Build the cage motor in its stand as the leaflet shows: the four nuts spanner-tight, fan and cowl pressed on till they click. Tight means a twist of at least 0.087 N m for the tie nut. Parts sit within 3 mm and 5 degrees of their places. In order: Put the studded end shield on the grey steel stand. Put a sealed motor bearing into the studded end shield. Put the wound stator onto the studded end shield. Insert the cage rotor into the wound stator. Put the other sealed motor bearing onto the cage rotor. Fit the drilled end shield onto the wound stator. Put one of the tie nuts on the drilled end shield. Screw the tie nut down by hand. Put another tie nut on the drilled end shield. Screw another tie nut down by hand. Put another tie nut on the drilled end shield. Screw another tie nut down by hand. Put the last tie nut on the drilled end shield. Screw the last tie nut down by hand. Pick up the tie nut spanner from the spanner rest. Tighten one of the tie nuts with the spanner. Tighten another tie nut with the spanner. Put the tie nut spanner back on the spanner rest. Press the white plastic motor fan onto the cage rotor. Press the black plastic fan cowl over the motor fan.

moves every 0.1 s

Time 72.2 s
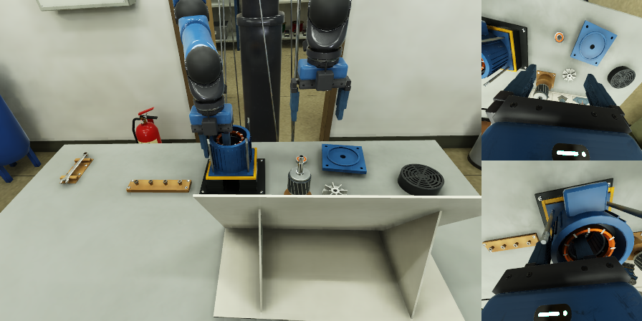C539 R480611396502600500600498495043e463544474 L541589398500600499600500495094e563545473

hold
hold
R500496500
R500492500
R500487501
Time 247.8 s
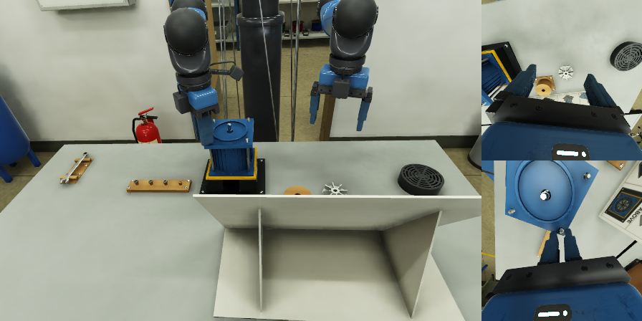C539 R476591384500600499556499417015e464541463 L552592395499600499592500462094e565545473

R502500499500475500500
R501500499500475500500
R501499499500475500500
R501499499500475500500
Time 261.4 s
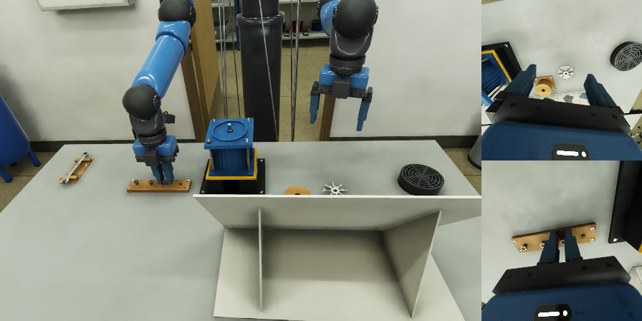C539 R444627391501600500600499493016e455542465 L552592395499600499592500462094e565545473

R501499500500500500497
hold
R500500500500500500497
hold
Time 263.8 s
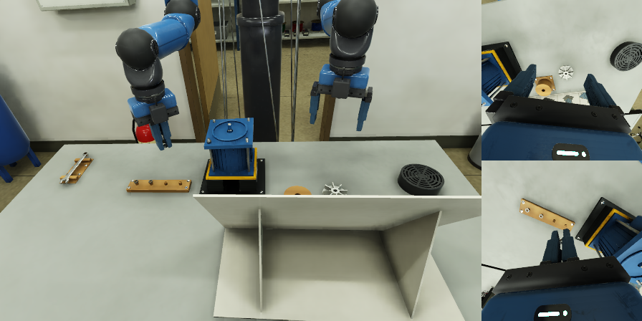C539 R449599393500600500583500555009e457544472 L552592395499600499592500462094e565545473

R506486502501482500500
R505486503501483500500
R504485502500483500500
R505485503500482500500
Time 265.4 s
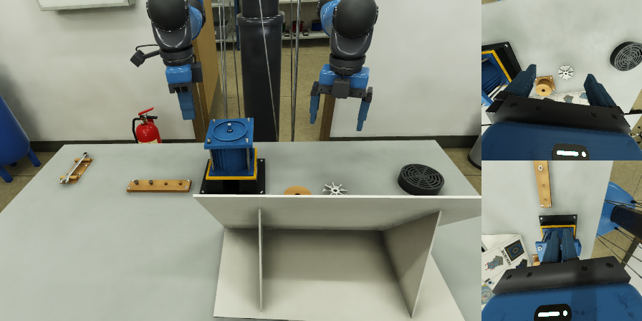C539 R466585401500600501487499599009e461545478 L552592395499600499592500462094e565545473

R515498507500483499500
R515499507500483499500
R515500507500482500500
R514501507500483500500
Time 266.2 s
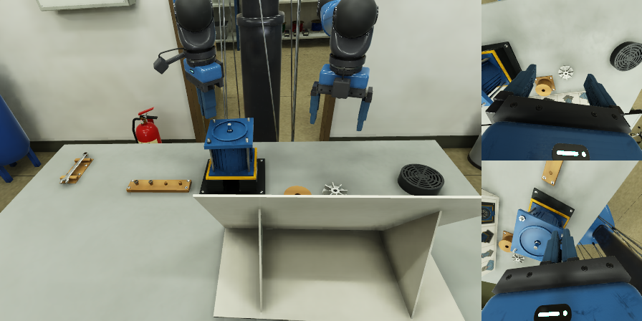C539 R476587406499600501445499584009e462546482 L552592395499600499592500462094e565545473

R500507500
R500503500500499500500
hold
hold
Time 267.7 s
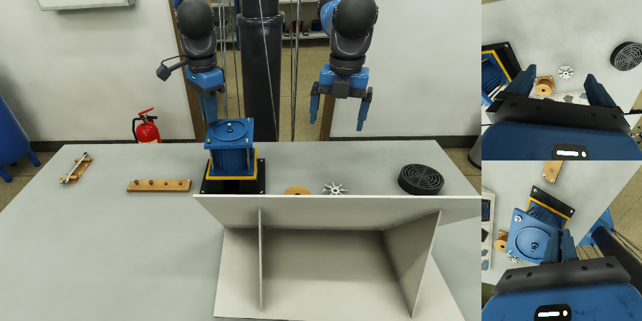C539 R477591406500600501442499582009e461546483 L552592395499600499592500462094e565545473

hold
R500500500
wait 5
R500500500
R500501500
R500502500
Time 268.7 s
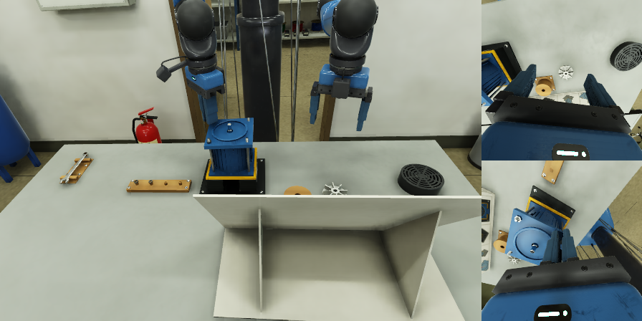C539 R477592406500600501442499582009e461546483 L552592395499600499592500462094e565545473

hold
R500501501
hold
R499501500
hold
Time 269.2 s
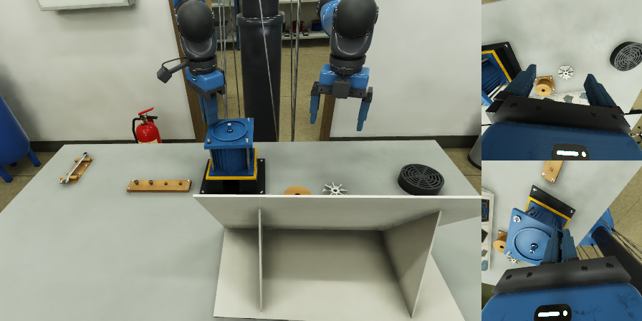C539 R477592406500600501442499582009e461546483 L552592395499600499592500462094e565545473

hold
R499500500
R500501500
hold
R500501500
R500502500
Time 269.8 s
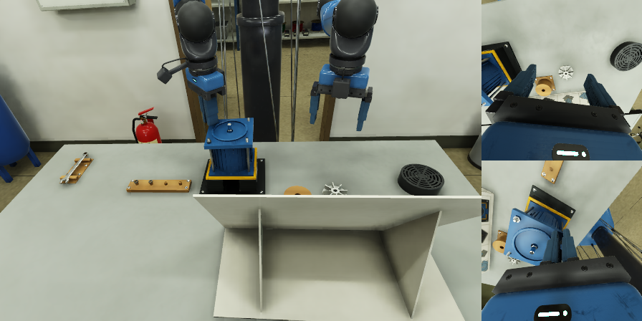C539 R477593406500600501442499582009e461546483 L552592395499600499592500462094e565545473

R500502500
R500501500
R500501500
hold
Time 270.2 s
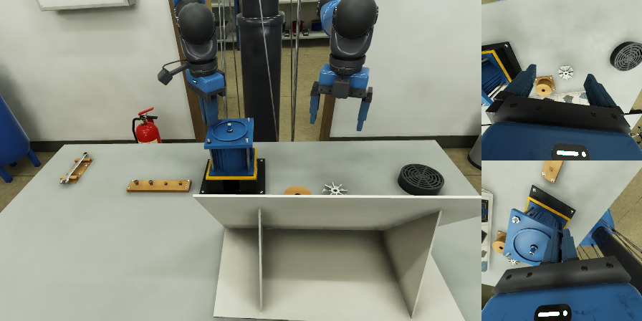C539 R477593406500600501442499582009e461546483 L552592395499600499592500462094e565545473

hold
R499500500500505500500
R499501500500511500500
R499501501500517500500
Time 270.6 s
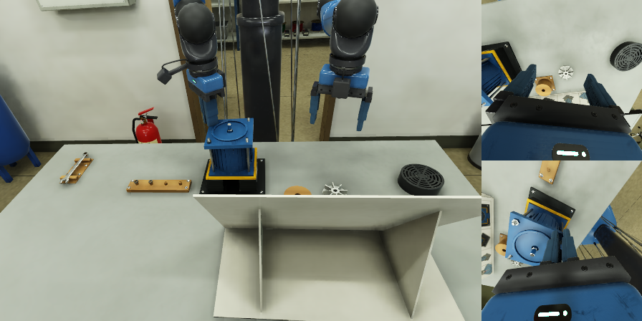C539 R477593406500600501449499586009e461546483 L552592395499600499592500462094e565545473

R498501501500522500500
R498501501500524500500
R498501501500524501500
R499501501500525501500
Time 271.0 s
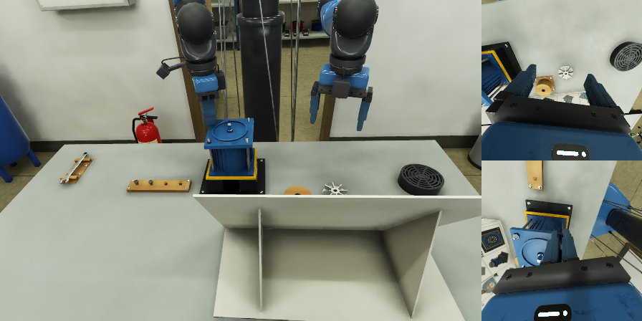C539 R477593407500600501481499598009e461546484 L552592395499600499592500462094e565545473

R499501501499525500500
R499501501499524500500
R499501501500524500500
R499501502500524500500
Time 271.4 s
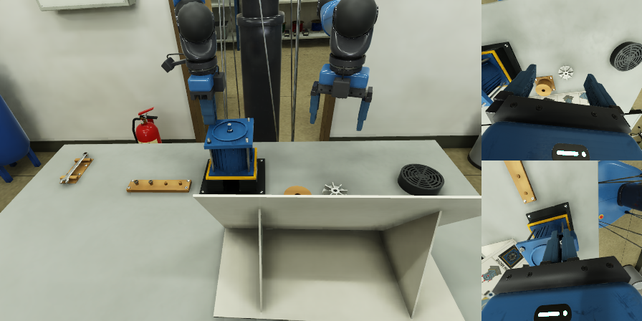C539 R477593408501600501518499598009e461546485 L552592395499600499592500462094e565545473

R499501502500524501500
R500501502500525501500
R500501502500525500500
R501501502500524500500
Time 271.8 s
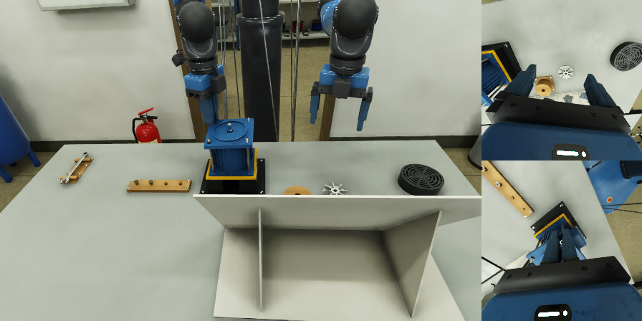C539 R477593408501600500553499585009e461546486 L552592395499600499592500462094e565545473

R501501502500524500500
R501501502500524500500
R501501502500524500500
R501501502500524501500
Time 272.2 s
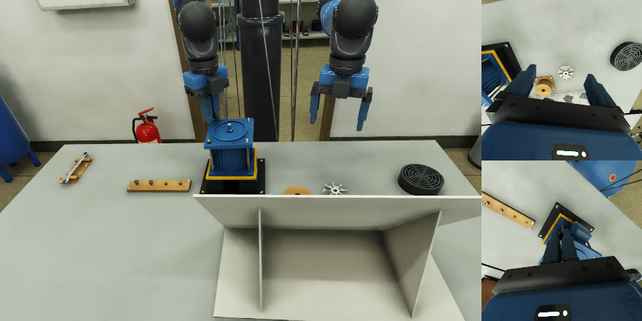C539 R477593409501600500577499564009e461546487 L552592395499600499592500462094e565545473

R501501501500524501500
R502501501500524500500
R502500501500525500500
R502500501501525500500
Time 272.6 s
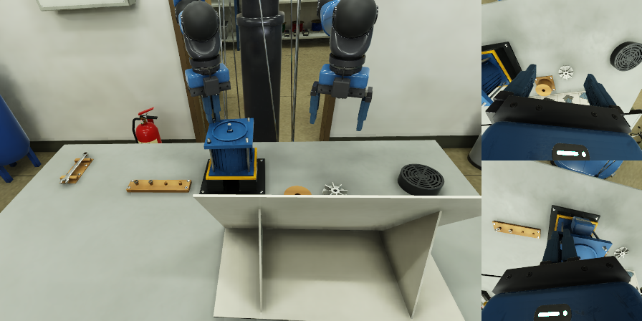C539 R478593409500600500596500527009e461546487 L552592395499600499592500462094e565545473

R502501500501524500500
R502501500500523500500
R502502500499524500500
R502502500500524500500
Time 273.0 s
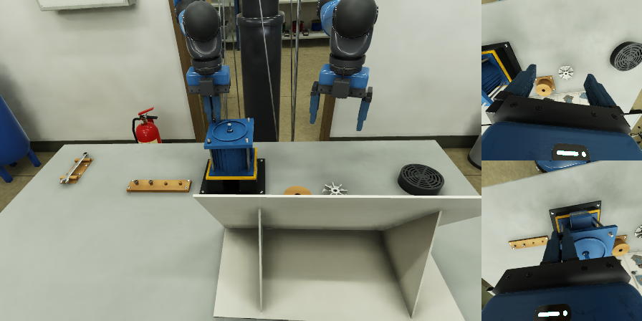C539 R479593409500600500600500490009e461546486 L552592395499600499592500462094e565545473

R502502500500524500500
R502502500500524500500
R502502500500524500500
R502503500500524500500
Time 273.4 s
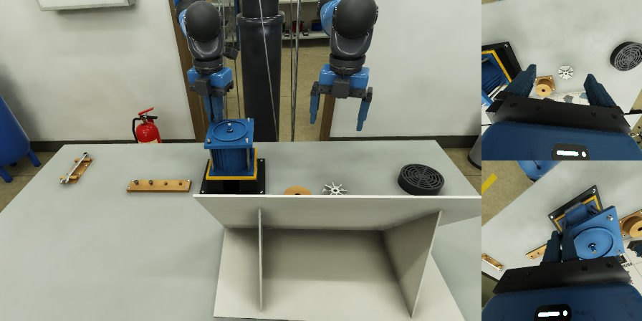C539 R480593409500600500589500455009e461546486 L552592395499600499592500462094e565545473

R502502499500524500500
R502502499500524500500
R502502499500523500500
R502502499500519500500
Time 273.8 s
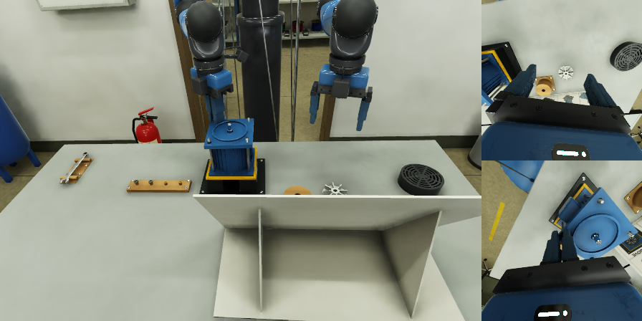C539 R481593409500600499568499427009e461546485 L552592395499600499592500462094e565545473

R501502499500514500500
R501502499500507500500
R501502500500502500500
hold
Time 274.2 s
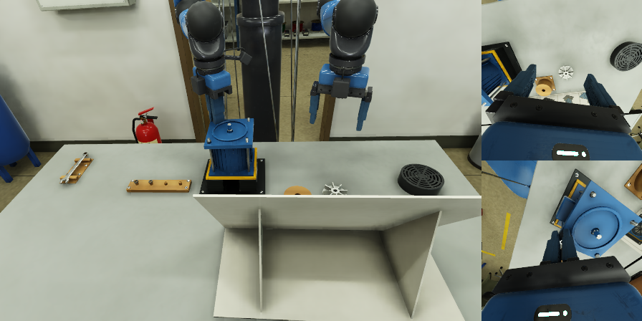C539 R481593408500600499558499418009e462546485 L552592395499600499592500462094e565545473

hold
hold
R501502500500500500506
hold
hold
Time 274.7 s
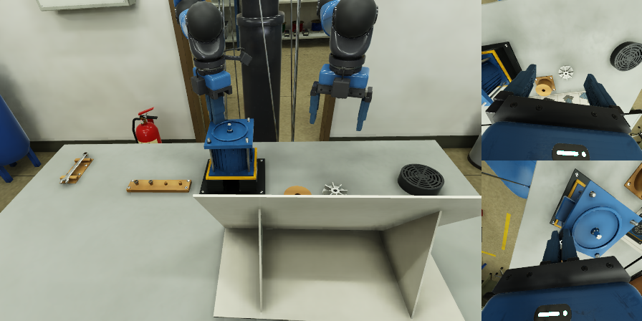C539 R481593408500600499557499418009e462546485 L552592395499600499592500462094e565545473

hold
hold
hold
R500501499
R500498499
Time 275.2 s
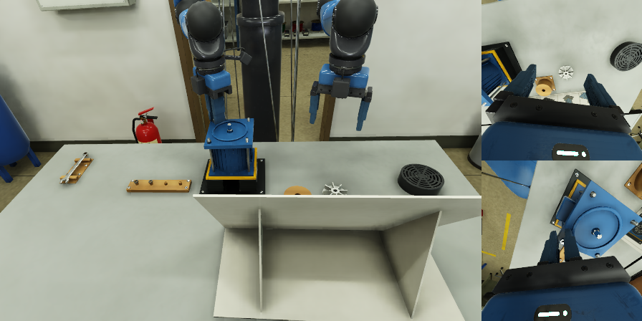C539 R481593409501600500557499418015e462546485 L552592395499600499592500462094e565545473

R499495500500498500500
R499493500500496500500
R499495501500494500500
R499497501500491500500
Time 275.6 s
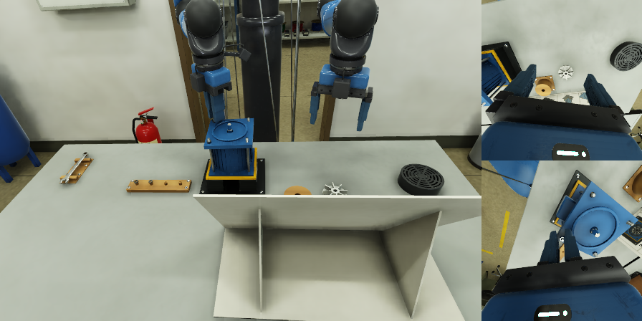C539 R481591408501600500562499421015e462546485 L552592395499600499592500462094e565545473

R499499501500485500500
R499499501500479500500
R499500501500476500500
R499500501500475500500
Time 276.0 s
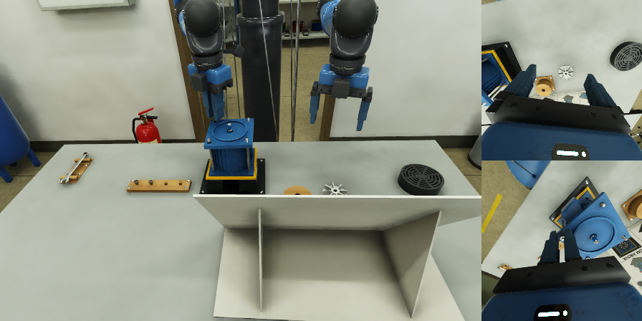C539 R480591409501600500582499442015e461546485 L552592395499600499592500462094e565545473

R498500501500475500500
R498500501500475500500
R498500500500475500500
R499499500500475500500
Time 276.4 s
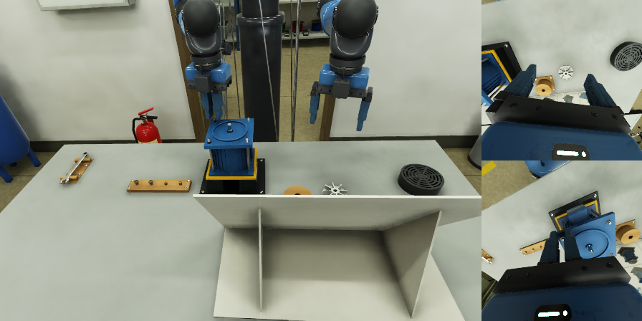C539 R479591409501600500598499478015e461546486 L552592395499600499592500462094e565545473

R499499500500476500500
R499500500500476500500
R498500499500475500500
R498499499500475500500
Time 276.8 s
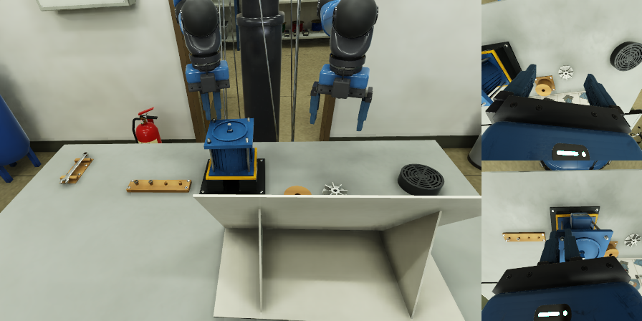C539 R479591409501600500599499516015e461546486 L552592395499600499592500462094e565545473

R498499500500475500500
R497500500500475500500
R498500500500475500500
R499500499500475500500
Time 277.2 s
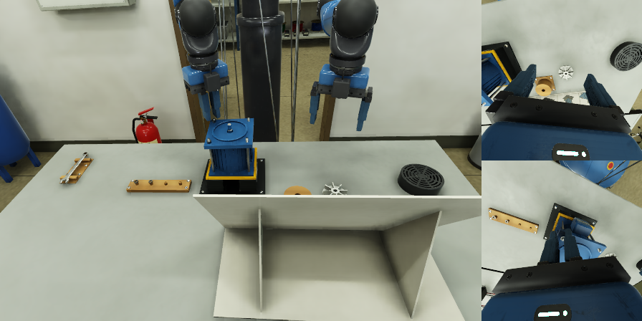C539 R478591409501600501588499548015e461546486 L552592395499600499592500462094e565545473

R499499499500475500500
R499499498500476500500
R499500498499476500500
R499500499500475500500
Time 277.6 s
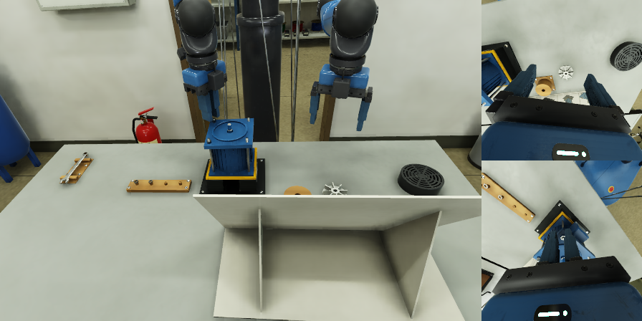C539 R477590408501600501564499577015e461546485 L552592395499600499592500462094e565545473

R499499500500475500500
R499499499500475500500
R499500499500475500500
R500501499500475500500
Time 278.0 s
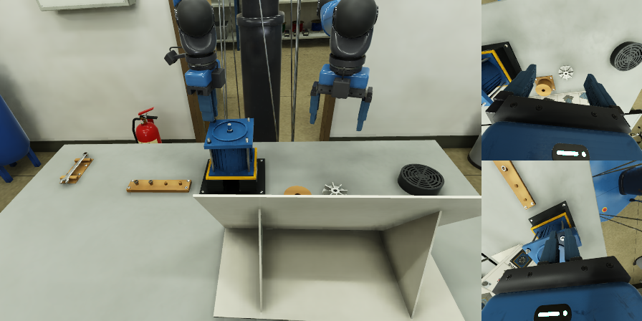C539 R477590408500600501525499597015e461546485 L552592395499600499592500462094e565545473

R500500499500475500500
R500500499500475500500
R500500498499475500500
R500500497499475500500
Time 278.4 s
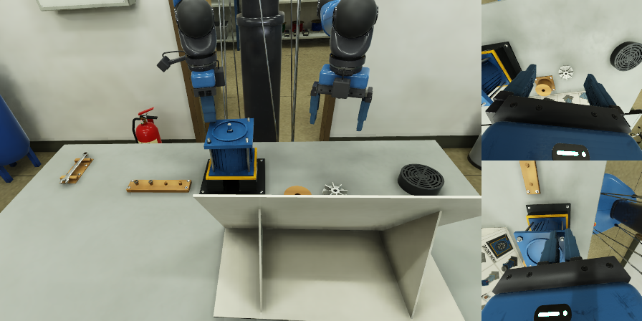C539 R477591407500600501486499599015e461546484 L552592395499600499592500462094e565545473

R500500498500476500500
R501500498500476500500
R501500498500478500500
R500500499500483500500
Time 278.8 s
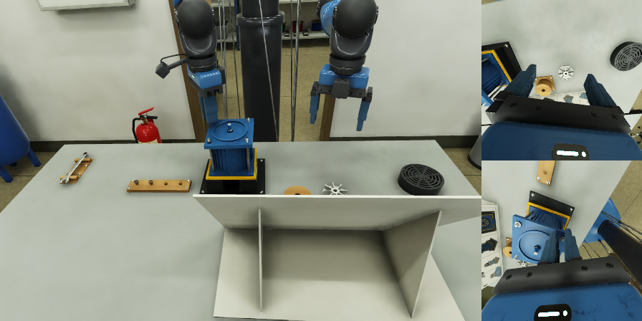C539 R477591406500600501452499588015e462546483 L552592395499600499592500462094e565545473

R500501500500489500500
R500503501500494500500
R501504501
R501505500
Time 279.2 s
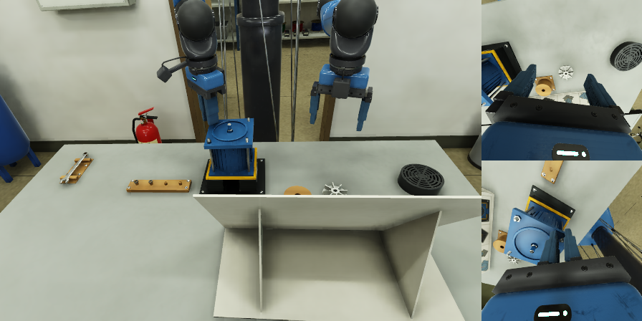C539 R477592406500600501442499582015e461546483 L552592395499600499592500462094e565545473

R500504500
hold
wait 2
R500500500500500500497
R500500500500500500496
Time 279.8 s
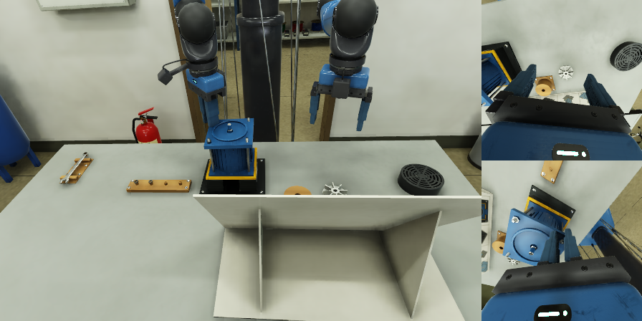C539 R477593406500600501443499582015e461546483 L552592395499600499592500462094e565545473

hold
hold
R501499500500500500497
hold
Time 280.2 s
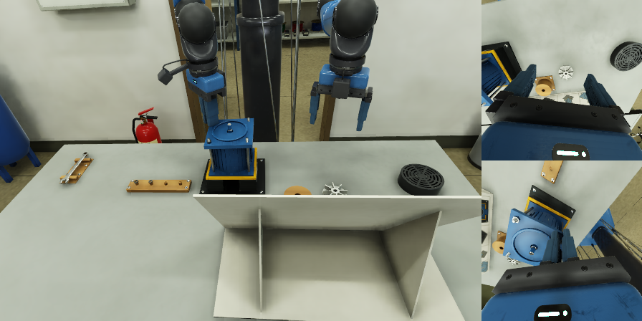C539 R477593406500600501443499582010e461546483 L552592395499600499592500462094e565545473

hold
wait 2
R500499500500500500496
R500499500500500500509
hold
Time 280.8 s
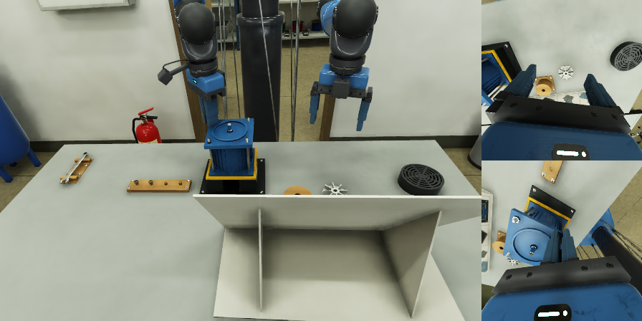C539 R477593406500600501443499582009e462546483 L552592395499600499592500462094e565545473

hold
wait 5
R501499500
hold
hold
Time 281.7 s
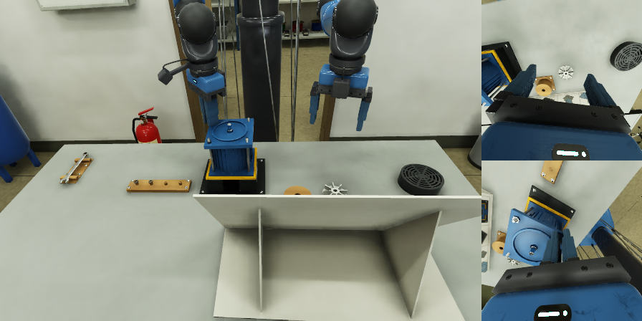C539 R477593406499600501443499582010e462546483 L552592395499600499592500462094e565545473

R500499500500505500500
R500498501500511500500
R499498501500517500500
R499499502500521500500
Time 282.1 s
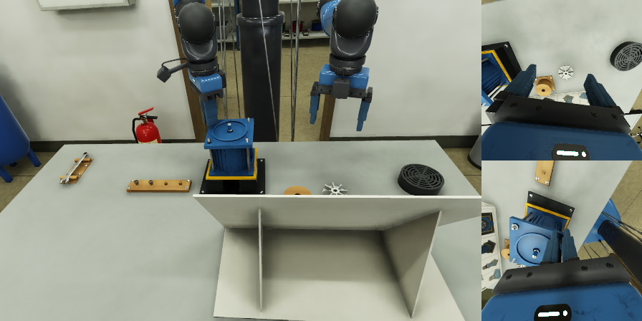C539 R477593406499600501456499590010e461546484 L552592395499600499592500462094e565545473

R500499502499523500500
R500499502500524500500
R500498501500524500500
R500498501500524500500
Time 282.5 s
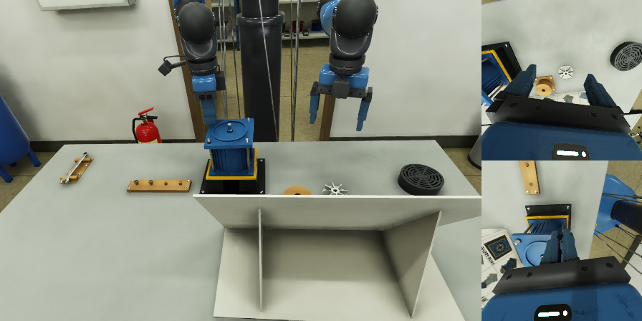C539 R477593407500600501496499600010e461546484 L552592395499600499592500462094e565545473

R500498501500524500500
R501498501500524500500
R501499501500524500500
R501499501499524499500
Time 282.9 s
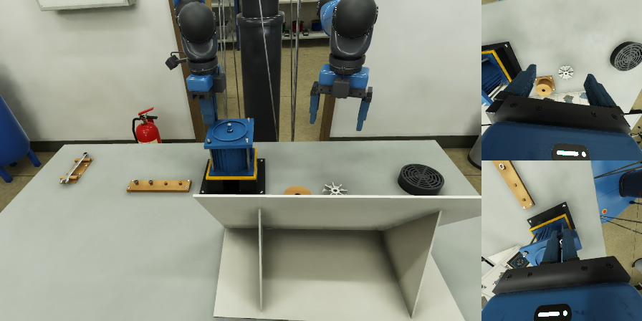C539 R477593408500600501528499596010e461546485 L552592395499600499592500462094e565545473

R501499501499524500500
R501499501500523500500
R501499501500523500500
R501499501500524500500
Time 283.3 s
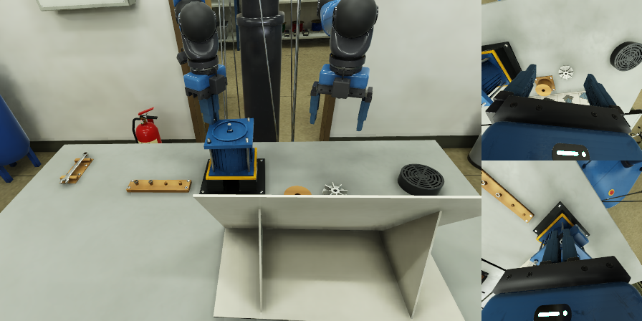C539 R477593409500600501564499577010e461546486 L552592395499600499592500462094e565545473

R502499501500524500500
R502499501500524500500
R502499501500524499500
R503500501500524499500
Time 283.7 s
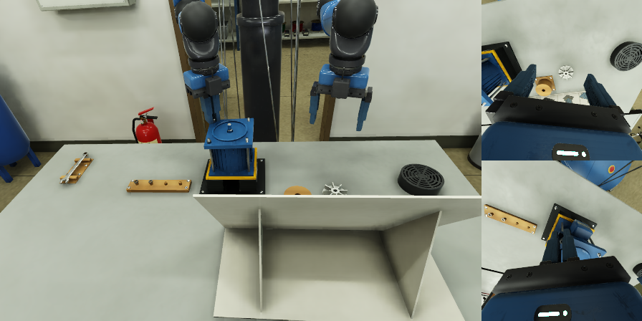C539 R478593409501600501588499548010e461546486 L552592395499600499592500462094e565545473

R503499501500524500500
R503499501500524500500
R502499501500523500500
R502499501500523500500
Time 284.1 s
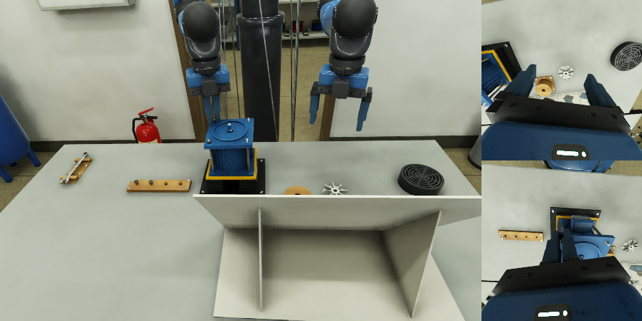C539 R479593409501600501599499514010e461546486 L552592395499600499592500462094e565545473

R503499500499524500500
R503499500499524500500
R503499500500524500500
R503499500500524499500
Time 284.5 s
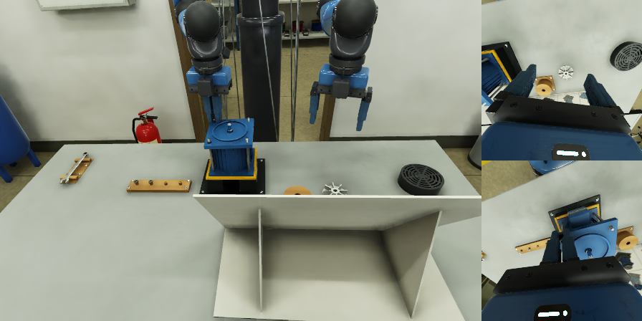C539 R479593409500600500598500481010e461546486 L552592395499600499592500462094e565545473

R502499500500524499500
R502499499500524500500
R501499499500523500500
R501499499500523500500
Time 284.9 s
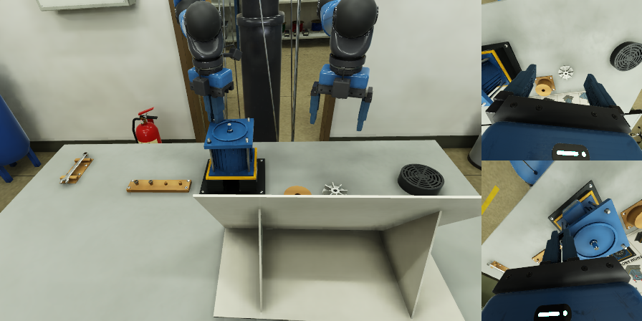C539 R480593409501600500583499444010e461546486 L552592395499600499592500462094e565545473

R501500499500524500500
R501500499499523500500
R501500499499519500500
R501499499500513500500
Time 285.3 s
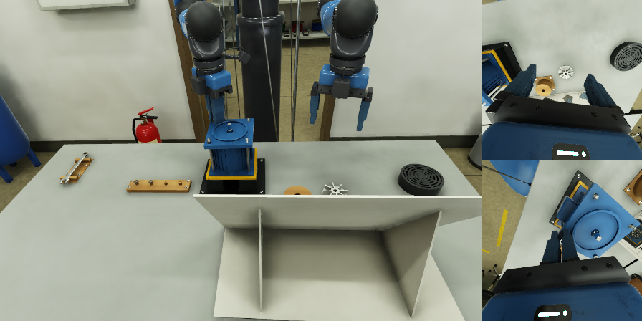C539 R481593408501600499563499422010e461546485 L552592395499600499592500462094e565545473

R501499499500507500500
hold
R500499500500500500500
hold
R500499500500500500514
R500499500500500500505
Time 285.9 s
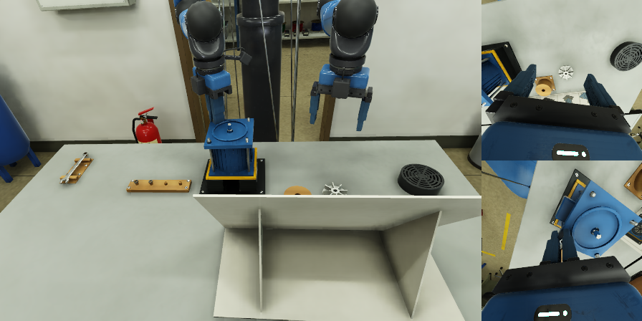C539 R481593408501600500557499418010e462546485 L552592395499600499592500462094e565545473

hold
hold
R502500498499500500497
R501501499
